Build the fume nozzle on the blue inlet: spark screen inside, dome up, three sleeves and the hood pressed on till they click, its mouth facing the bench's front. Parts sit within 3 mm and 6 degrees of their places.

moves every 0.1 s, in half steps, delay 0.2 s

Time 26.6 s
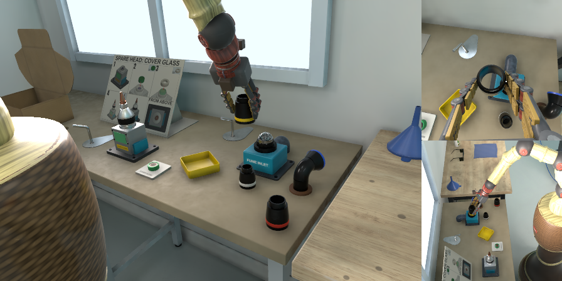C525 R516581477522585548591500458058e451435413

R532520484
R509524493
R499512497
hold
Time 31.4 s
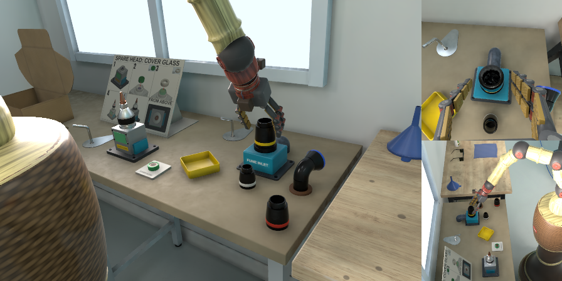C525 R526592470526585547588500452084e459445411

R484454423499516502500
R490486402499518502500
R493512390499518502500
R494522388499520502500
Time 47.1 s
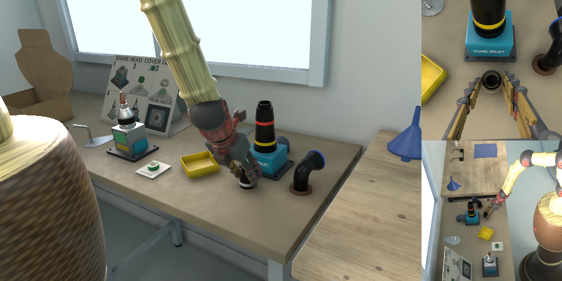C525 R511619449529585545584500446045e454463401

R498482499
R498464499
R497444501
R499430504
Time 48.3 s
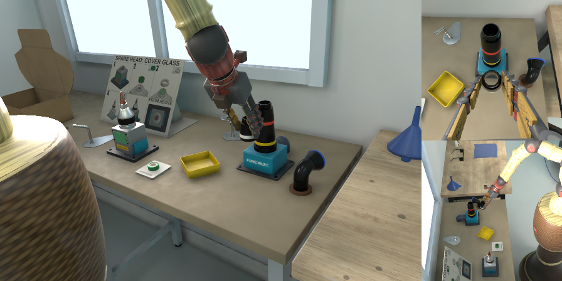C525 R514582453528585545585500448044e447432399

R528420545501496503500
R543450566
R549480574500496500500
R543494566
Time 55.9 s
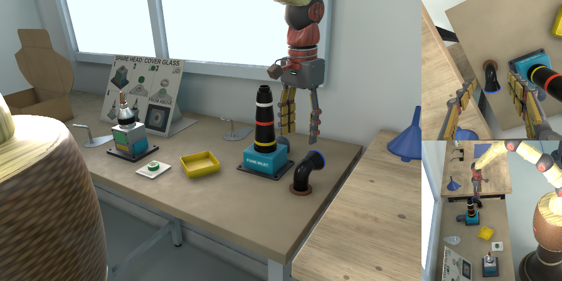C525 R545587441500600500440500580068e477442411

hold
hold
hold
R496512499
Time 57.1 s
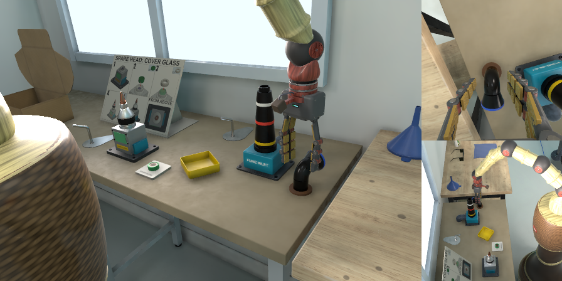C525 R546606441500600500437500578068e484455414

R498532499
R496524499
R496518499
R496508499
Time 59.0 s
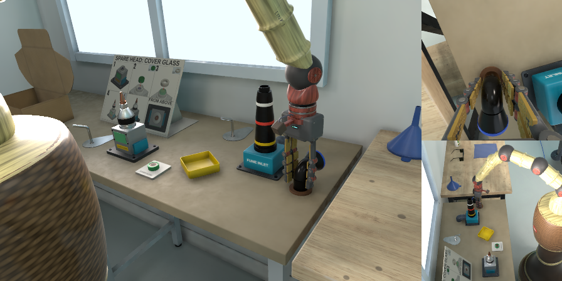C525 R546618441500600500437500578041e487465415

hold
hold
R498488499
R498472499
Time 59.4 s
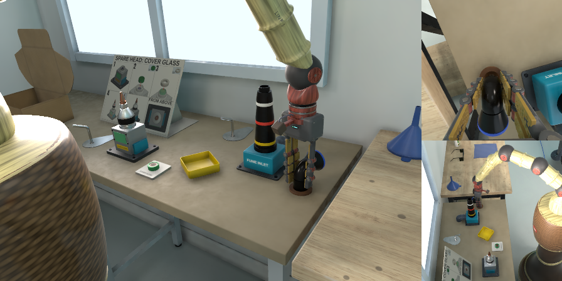C525 R546618441500600500437500578038e487465415

R496456499501506498500
R494444500500514500500
R494438504502528501500
R495434507501546503500
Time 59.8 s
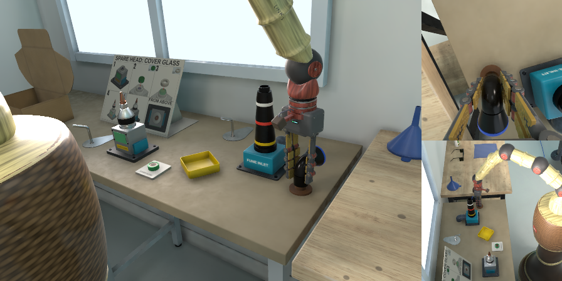C525 R546614441501600500438501579037e486461415

R493432508499562502500
R493428508500570500500
R490428509500572500500
R490428509501572503500
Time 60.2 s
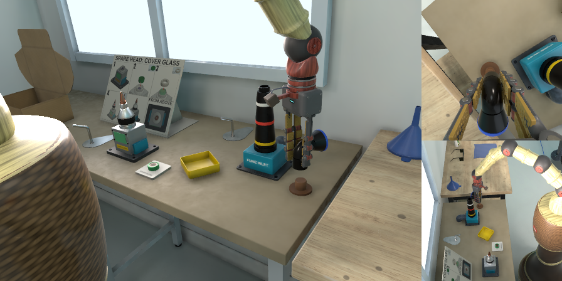C525 R546601442500600500466500594037e482452414

R490426509501572503500
R492426510502572501500
R489428511500572500500
R489428513499572502500
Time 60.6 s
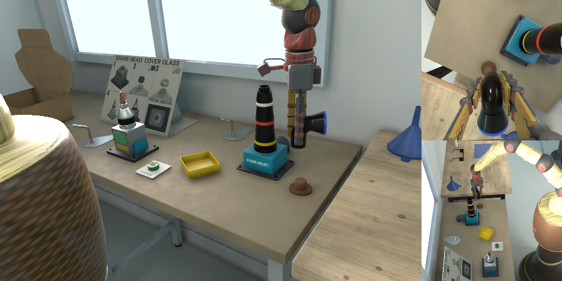C525 R544586444500600500518500598037e476442413

R490428515501572503500
R487428517502574501500
R487430518500574500500
R483432523500572500500
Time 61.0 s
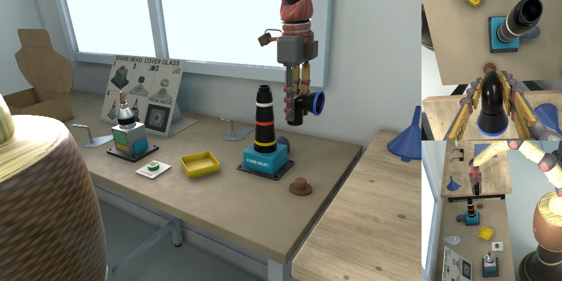C525 R543572447500600500565500576037e470433412

R480436529501572503500
R478438534501572503500
R475448542502572501500
R471458549500572500500
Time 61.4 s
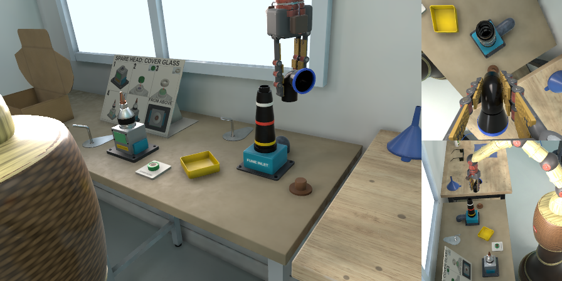C525 R540558452501600500595499532037e464426412

R467470554499572502500
R465480557502570501500
R467488554502564501500
R469496546502556501500
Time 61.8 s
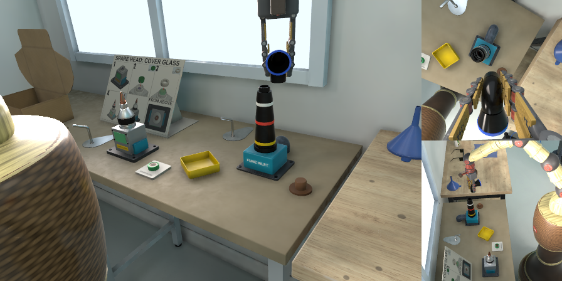C525 R535550462500600499598500479037e458423415

R478506536502538501500
R485522522500518500500
R489524511
R495512502
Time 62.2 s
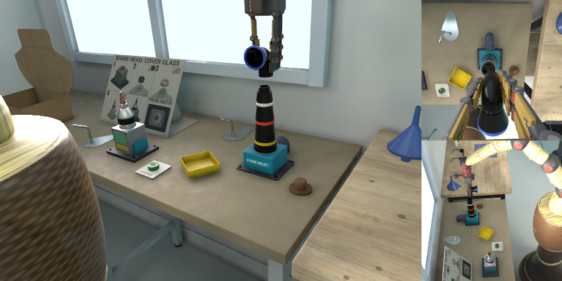C525 R529549473500600500582500443037e456424420

hold
hold
hold
hold
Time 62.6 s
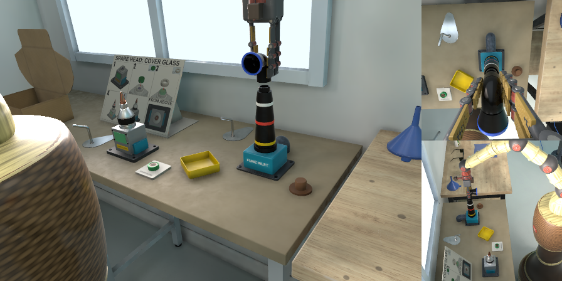C525 R528553474500600500581500442037e457426421

R497506501
R499514504
R499518504497498501500
R499518502
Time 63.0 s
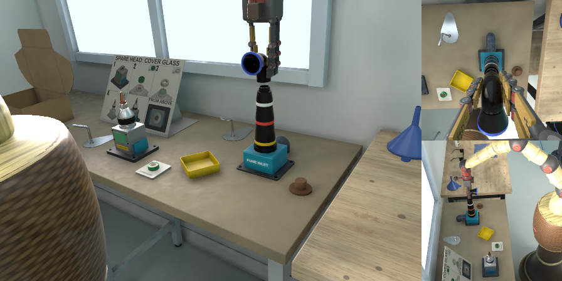C525 R528554474500600500581500442037e457426422

R498518499
R496518499
R494518498
R496522499
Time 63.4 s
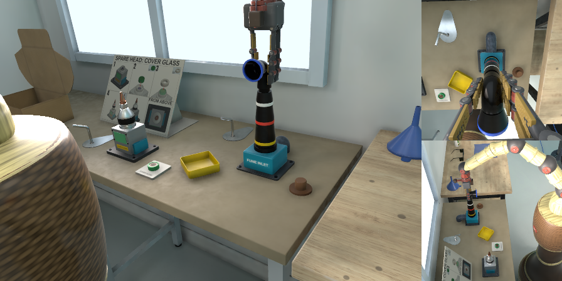C525 R529558475499600499582500442037e459429424

R497524497
R497530497
R496532499
R495532496
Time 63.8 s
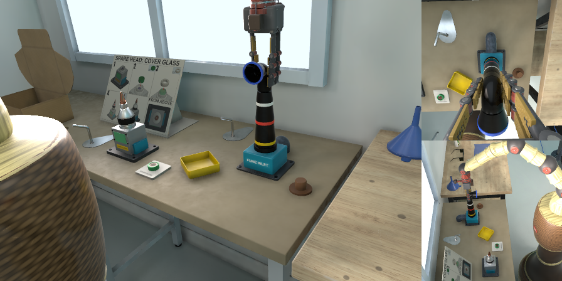C525 R529560475500600499582499442037e460430424

hold
hold
hold
hold
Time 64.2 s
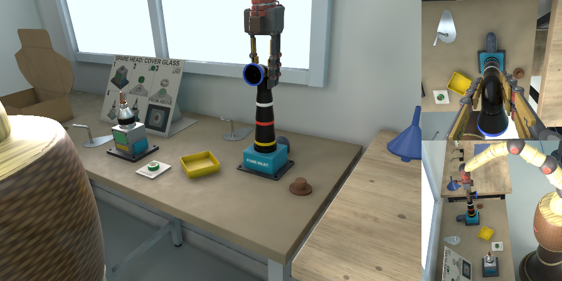C525 R529561475500600499582500442038e461432425

R496510499
R496500499
R496496499
R496494499
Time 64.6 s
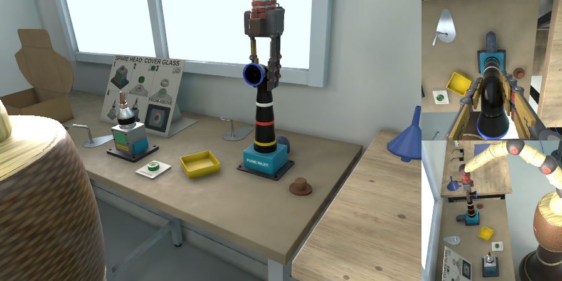C525 R529562475499600499582500442037e461432425

hold
hold
hold
R496494499498500499525
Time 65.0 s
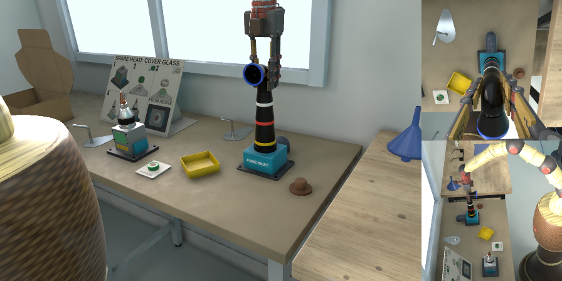C525 R529562475499600499582500442037e460431424

hold
hold
R496494499500500500500
hold
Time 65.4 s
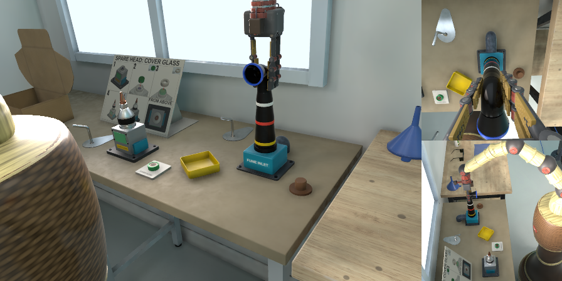C525 R529562475499600498582499442037e460431425

hold
hold
hold
R496486499500500500528
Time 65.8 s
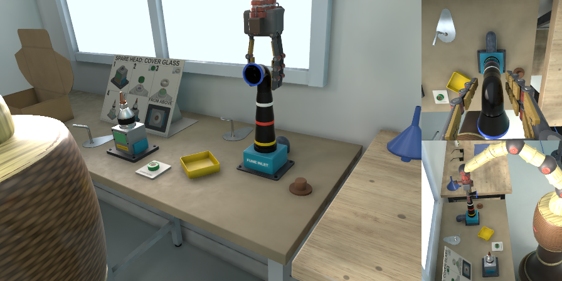C525 R529562475499600498582500442063e460431425

R496470499
R496450499
R497436497
R495422496
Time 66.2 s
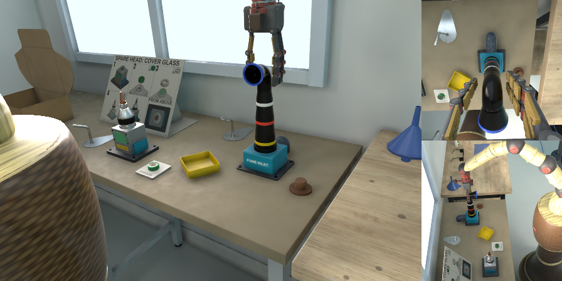C525 R529558475499600498582500442062e459429424

R490412494
R474414484
R455428468
R437448452
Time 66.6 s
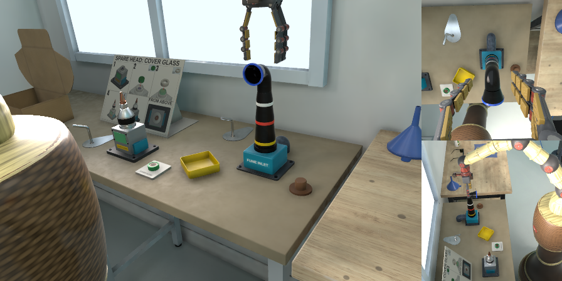C525 R528542474500600499582499442088e454423420

R426466446
R429480449
R438488455
R450490464
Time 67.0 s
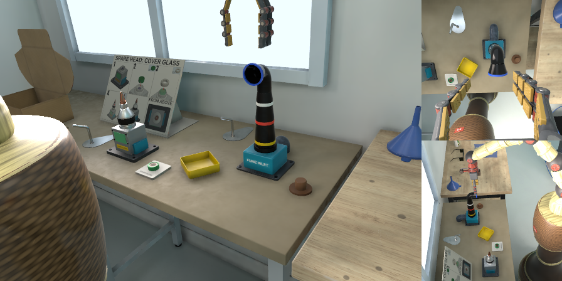C525 R515533465500600499582499442090e443411412

R459490472
R473492481
R486494491
hold
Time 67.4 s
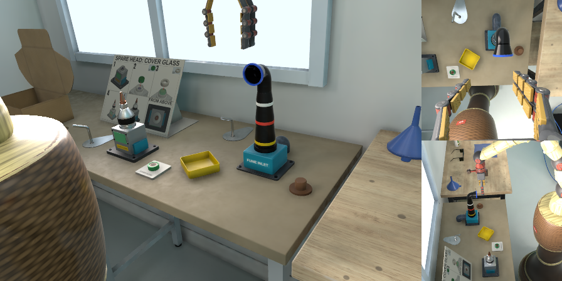C525 R505531458500600499582499442090e435405406

hold
hold
hold
hold
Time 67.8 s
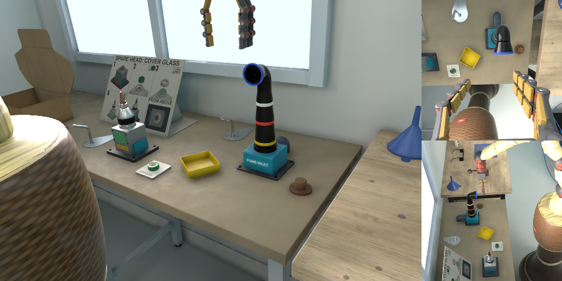C525 R505531458499600498582500442090e434405405

hold
hold
hold
hold
hold
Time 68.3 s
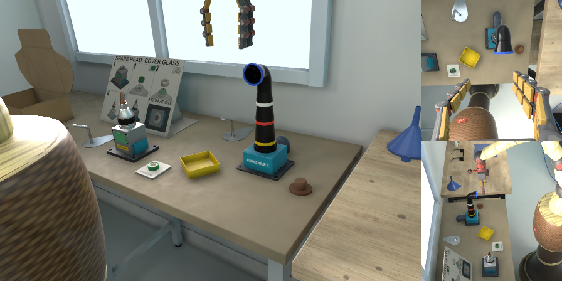C525 R505531457499600498582500442090e434405405

hold
hold
hold
hold
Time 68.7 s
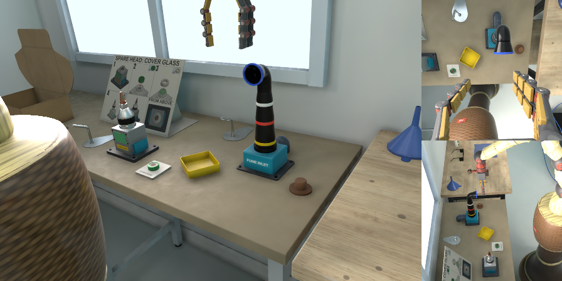C525 R505531457499600498582500442090e434405405

hold
hold
hold
hold
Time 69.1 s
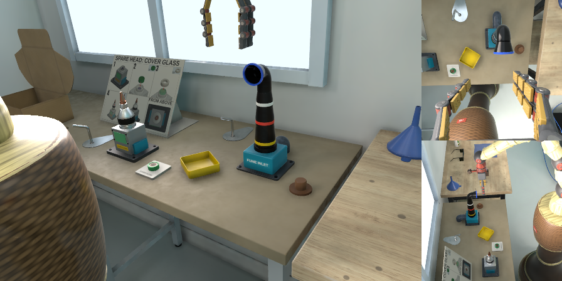C525 R505531457499600498582500442090e434405405

done
